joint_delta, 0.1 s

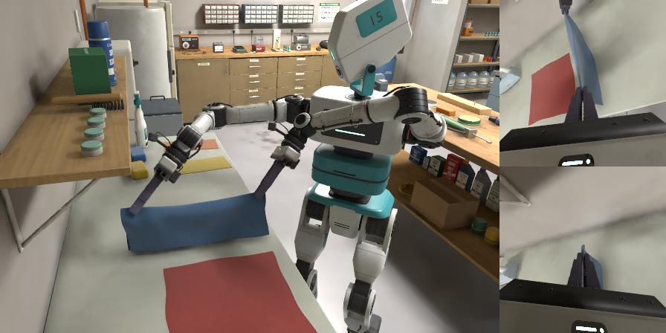R joints 85 53 -79 76 -130 58 91, 726 -440 148, 74 -23 -63, -62 -58 -52, 5. L joints 120 -8 -108 97 -107 58 -123, 474 -178 147, 61 -30 -74, -73 -58 -37, 5. Torso joints 349. Camera 1374 258 723, -80 -42 -43, -47 88 2

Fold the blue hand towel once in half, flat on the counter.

R480511524514482449567495 L524510487501502509436495
